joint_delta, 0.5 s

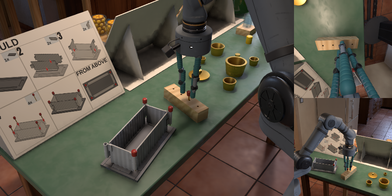R joints 25 3 35 100 -14 53 20, 539 -247 79, -1 0 -100, -88 -47 0, 28. Torso joints 722. Base. Camera 106 425 614, 55 -60 -58, -75 -66 -2

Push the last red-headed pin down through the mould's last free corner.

R497502504510504478509472
